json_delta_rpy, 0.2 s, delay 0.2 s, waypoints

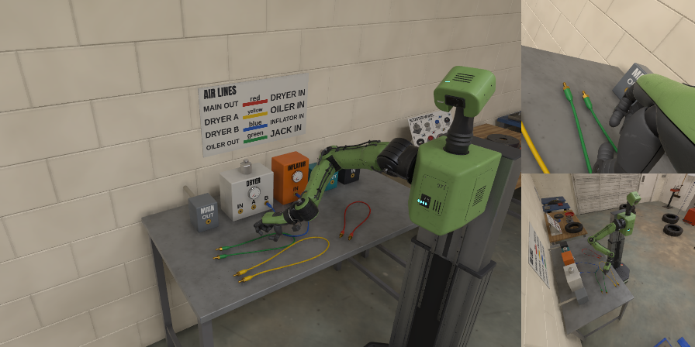R 363 -493 92, 15 -24 -96, 49 -83 28, 13, tips 17 27 107, 17 67 107, 7 44 74, -10 40 66. Base. Camera 1108 466 986, -54 -71 -45, -80 60 0

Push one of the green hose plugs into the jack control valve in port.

{"arm": {"position": {"x": 59.7, "y": -70.2, "z": 0.0}, "rotation": {"roll": 4.8, "pitch": -10.3, "yaw": -14.1}, "index": {"index_x": 0.0, "index_y": 0.0, "index_z": -0.1}, "middle": {"middle_x": 0.0, "middle_y": 0.0, "middle_z": 0.1}, "ring": {"ring_x": 0.0, "ring_y": 0.1, "ring_z": -0.2}}, "base": {"forward": -0.7, "left": 0.0, "turn_left": 0.0}}
